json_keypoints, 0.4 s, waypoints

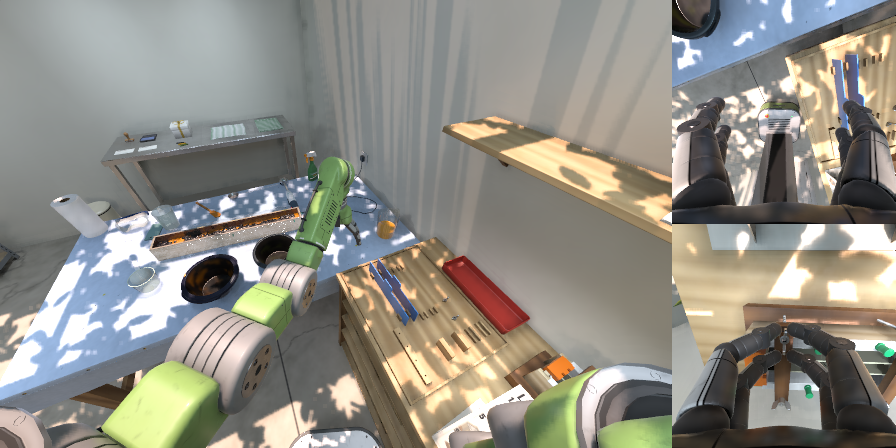R 10 -668 157, 0 1 -100, 91 41 0, 5, tips 19 -10 146, 18 11 146, -18 10 146, -18 -11 146. L 635 -38 291, 0 0 -100, 0 -100 0, 126, tips 18 74 147, 18 -74 147, -18 -74 147, -18 74 147. Base. Camera 116 -8 850, 73 -4 -68, -6 -100 0
{"right": {"points": [10.0, -668.5, 277.3, -1.6, -672.8, 157.3, 21.1, -662.5, 157.3], "thumb": [18.5, -9.7, 145.9], "index": [18.4, 11.3, 145.9], "middle": [-18.4, 10.1, 146.0], "ring": [-18.4, -10.6, 145.9]}, "left": {"points": [635.2, -38.1, 410.8, 634.9, -110.9, 290.6, 634.9, 35.2, 290.9], "thumb": [18.4, 74.0, 146.6], "index": [18.4, -74.1, 146.5], "middle": [-18.4, -74.1, 146.5], "ring": [-18.4, 74.1, 146.5]}, "base": [0.0, 0.0, 0.000]}

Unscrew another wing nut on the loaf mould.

{"right": {"points": [11.0, -668.5, 277.6, 4.7, -679.6, 157.6, 15.2, -656.2, 157.6], "thumb": [18.5, -11.0, 146.3], "index": [18.4, 11.0, 146.7], "middle": [-18.4, 10.7, 146.1], "ring": [-18.4, -11.4, 146.5]}, "left": {"points": [635.0, -38.0, 410.8, 634.9, -111.0, 290.7, 634.9, 35.1, 290.8]}}
